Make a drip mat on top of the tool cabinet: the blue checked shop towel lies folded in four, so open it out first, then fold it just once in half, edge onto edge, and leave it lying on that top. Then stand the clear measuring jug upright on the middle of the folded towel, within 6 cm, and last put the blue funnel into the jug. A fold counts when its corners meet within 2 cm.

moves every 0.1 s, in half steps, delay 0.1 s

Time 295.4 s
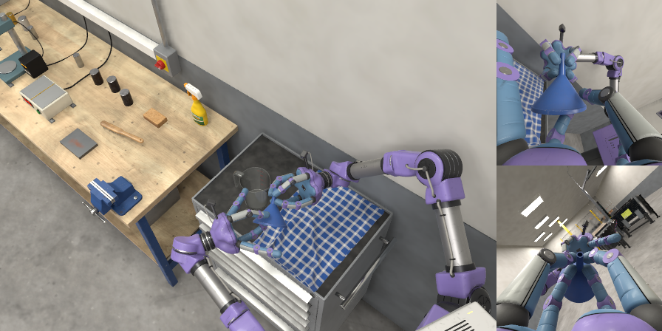C554 R501830454414477454481597488018t500482678i520502678m501520678r481499677 L491828433593499538491402519006t500512679i645500659m500487679r354500658

Rt502511494 Lt500495500
Rt502511494 Lt500499499i501500499m500504498
Rt502511494 Lt500496496i499500501m500512494r504500503
Rt502511494 Lt500492494i495500504m500518490r508500506
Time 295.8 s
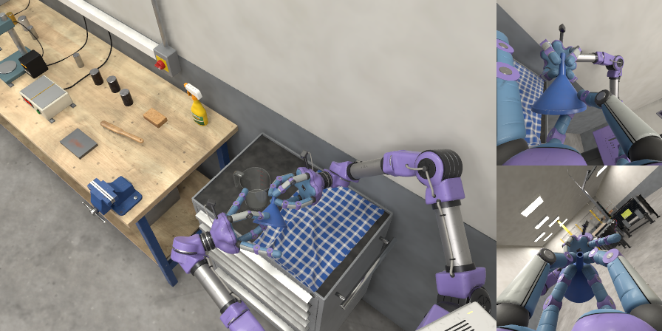C554 R501830454414477454480597488018t500482678i520502678m501520678r481499678 L491829433593499538491402519001t500508679i645500659m500488679r354500658

Rt502511494 Lt500489493i491500507m500518489r508500506
Rt502511494 Li491500507r508500506
Rt502511494 Li492500506r508500506
Rt502511494 Li492500505r508500505
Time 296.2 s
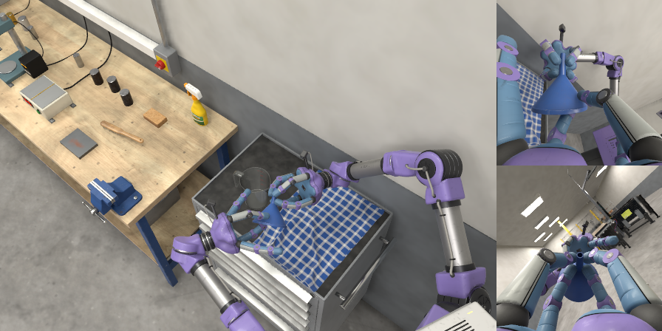C554 R501830454414477454480597488018t500482678i519502677m501520678r481499678 L491829433593499538491402519000t500508678i636500666m500491678r364500665

Rt502511494 Lt500490494i492500505r508500505
Rt502509495i489492494m492489494r510508495 Lt500489493i492500505m500518489r508500505
Rt501503498i496497498m497496498r504503498 Lt500488492i492500505m500520487r507500504
Rt500499500i501500500m500501500r499500500 Lt500487492i492500504r507500504
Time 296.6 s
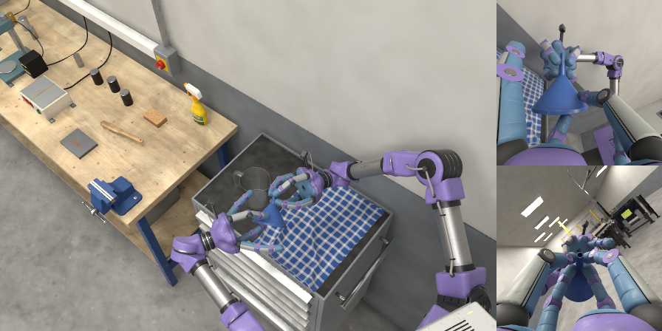C554 R501830454414477454480597488019t500482678i520502678m501520678r481498678 L491829433593499538491402519000t500508677i627500672m500491678r373500671

Rt500497500i503499500m500503500r497500500 Lr507500504
Rt500495500i505499500m499505500r495501500 Li496500502
Rt500481500i518498500m498518500r481502500 Li495500502r506500503
Rt500471500i531498500m499529500r469502500
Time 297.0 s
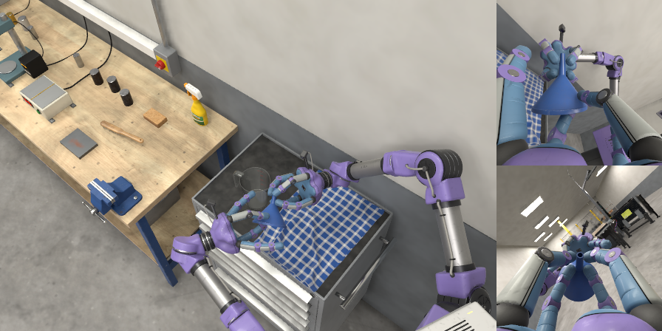C554 R501830454414477454481597488027t500477678i524502678m501524678r477498678 L491828433593499538491402519000t500508677i619500676m500491678r381500675

Rt500471501i534498501m499534501r465501501
Rt500477501i524499501m500524501
Rr487500501
Rt500494500m500504500r496500500
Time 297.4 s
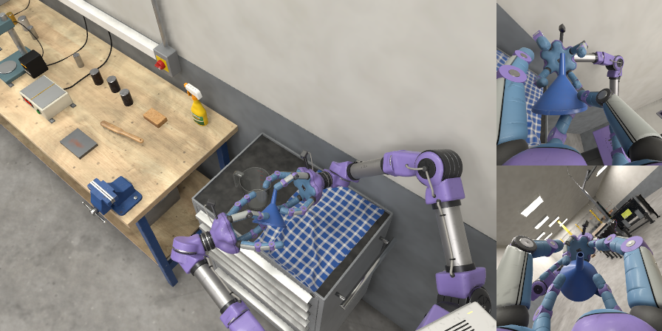C554 R501830454414477454481597488094t500443679i557500679m500558679r442500679 L491828433593499538491402519000t500508677i615500677m500491678r384500676

hold
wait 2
Rt500489500i512500500m500512500r488500500 L490500489498500499500
Rt500477500i524500500m500524500r476500500 L478502475496500498500
Rt500467500i534500500m500534500r466500500 L464508462490500498500
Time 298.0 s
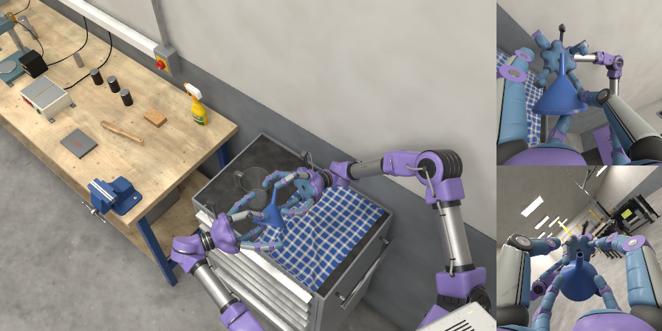C554 R501830454414477454481597488104t500438679i561500679m500561679r439500679 L491828432593499537491402519000t500508677i615500677m500491678r384500676

R499500502t500467500i535500500m500535500r465500500 L462512459485498495500
R495508506506502496500 L468518473477494496500
R491518511512506492500t500489499 L478526490472492498500t500488492m499521486
R486528520518508489500t500496499 L489526510468490499500
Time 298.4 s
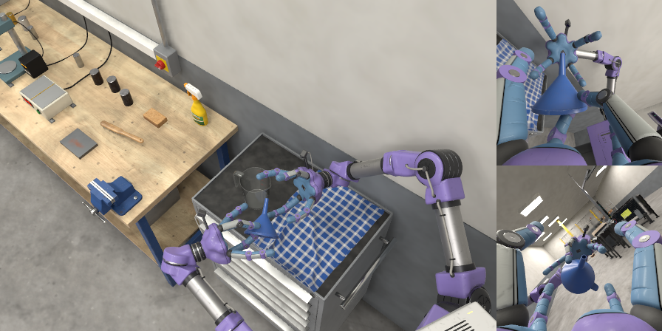C554 R500831454414479454481598489183t500399679i601500680m500601680r399500680 L483831425592501540488405530000t500508677i615500677m500491678r384500676

R486534527522510486500 L495526522468488499500
R484540530525512483500t500499500 L498524530470488498500
R487542534528512482500 L500524535470486498500
R489542539528512482500 L501522538470484498500
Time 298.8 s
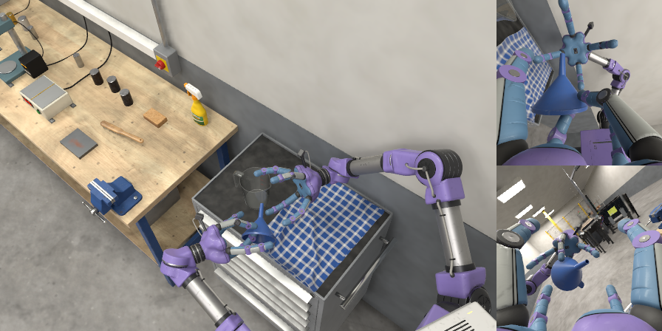C554 R497838459410493457490599505190t500395679i604500679m500604679r396500679 L482837429588510546484415549000t500508677i615500677m500491678r384500676

R493542541528512482500 L500524539469484497500
R494544541530512483500 L498522539471482496500
R497544545530512483500 L498520539471482496500
R500544548528512482500 L499520537471482496500
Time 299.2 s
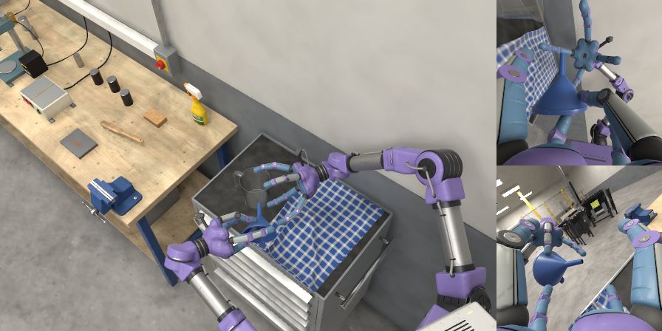C554 R495848468407513466503596526190t500395679i604500679m500604679r396500679 L481842437583518552475428565000t500508677i615500677m500491678r384500676

R503546552528510482500 L499518537472482494500
R507546553528510482500 L498518534473480492500
R507546553528512482500 L496516533473480492500
R510544555528512482500 L496516529474480490500
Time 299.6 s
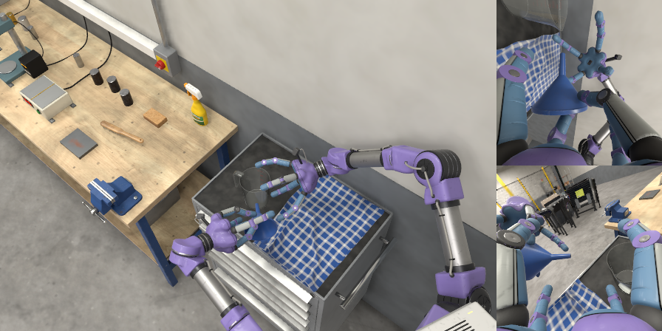C554 R496859479408530476517588545190t500395679i604500679m500604679r396500679 L481846445577525558462445574000t500508677i615500677m500491678r384500676

R512544556528512482500 L496514529474480488500
R516544558526510481500 L495514526474480488500
R516542558525510483500 L493510525474480488500
R517536554524510485500 L492512523475480487500
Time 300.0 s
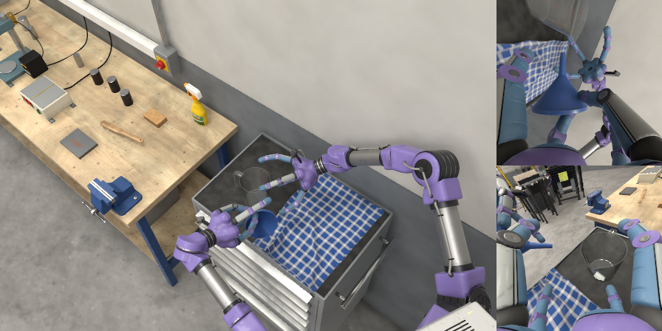C554 R498869492411544491531574559190t500395679i604500679m500604679r396500679 L480850451571531563448463577000t500508677i615500677m500491678r384500676

R516532547522508486500 L493512521478480486500
R512520532516506490500 L493510521478480486500
R507512519510504493500 L493510521478480486500
R503506508 L492508518478480486500
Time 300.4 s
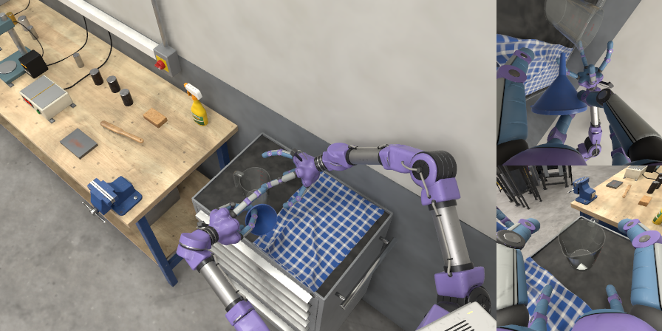C554 R502876502415553503540561568190t500395679i604500679m500604679r396500679 L478852456565535567434483573000t500508677i615500677m500491678r384500676

L493508516479480484500
L493506515483482488500
L495504511487486490500
hold
